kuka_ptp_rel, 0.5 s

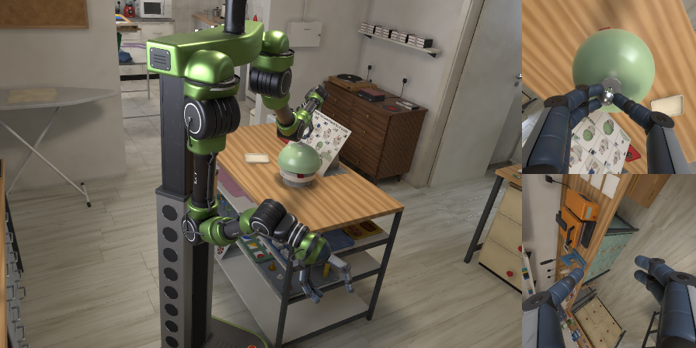R joints 27 -10 140 26 -55 154, 503 -362 385, 61 -12 -78, -79 -1 -62, 72, tips 0 -45 145, 12 44 147, -12 44 147. L joints 86 38 70 -38 -112 -93, 73 812 273, 7 0 -100, -99 -12 -7, 11, tips 0 13 142, 12 -16 145, -12 -16 145. Torso joints 777. Base. Camera 578 -1159 1093, -30 83 -47, 92 38 9

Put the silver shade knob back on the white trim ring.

R: GRIP(71.9)
L: PTP_REL {A1 0.04, A2 -0.01, A3 -2.43, A4 0.21, A5 1.84, A6 1.48}
L: GRIP(0.0)
L: SET_thumb({thumb_x 0.0, thumb_y 1.5, thumb_z 1.8})
L: SET_index({index_x 0.0, index_y 1.1, index_z -0.2})
L: SET_middle({middle_x 0.0, middle_y 0.9, middle_z -1.2})
